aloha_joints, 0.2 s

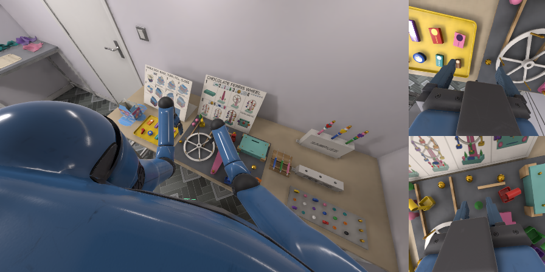R joints -41 36 55 -21 -69 46, 614 154 79, 50 -1 -87, -2 -100 0, 42. L joints 29 17 97 0 -114 -29, 471 430 109, 0 0 -100, 0 -100 0, 94. Torso joints 710. Base. Camera 93 31 823, 49 24 -84, 44 -90 0
[0.501, 0.295, 1.692, 0.000, -1.987, -0.501, 1.00, -0.722, 0.633, 0.955, -0.369, -1.206, 0.806, 0.44, 0.710, 0.000, 0.000, 0.000]

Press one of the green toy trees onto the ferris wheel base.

[0.501, 0.295, 1.692, 0.000, -1.987, -0.501, 1.00, -0.723, 0.648, 0.858, -0.382, -1.130, 0.840, 0.44, 0.710, 0.000, 0.000, 0.000]
